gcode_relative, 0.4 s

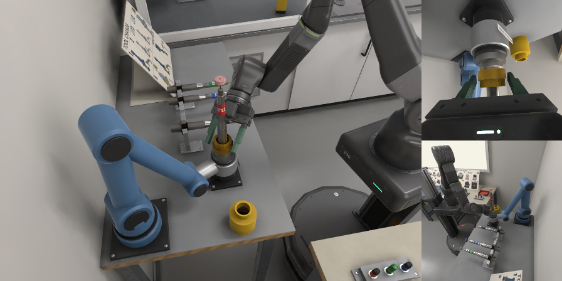R 546 -185 163, 61 55 -57, -67 74 0, 70. Camera 728 299 758, -20 -64 -75, -93 36 -6

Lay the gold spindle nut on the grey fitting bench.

G91 G1 X0.2 Y-2.8 Z0.1 A0.1 B0.2 C-28.6 S69.8
